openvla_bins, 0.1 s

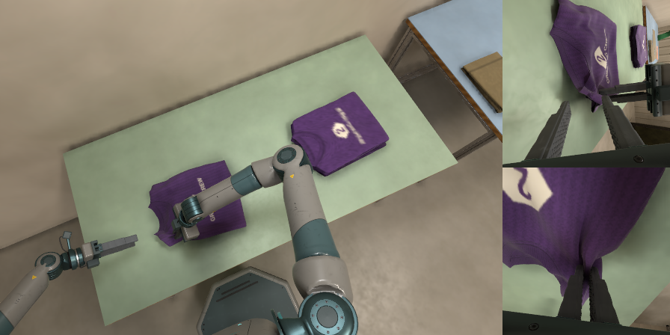R -284 255 1158, -40 48 78, 41 86 -31, 10. L -437 271 1110, 79 -16 59, 45 -49 -74, 50. Base. Camera 1234, -3 -33 -94

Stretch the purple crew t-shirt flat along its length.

128 128 128 128 128 128 11 133 127 133 128 131 127 100 128 128 128
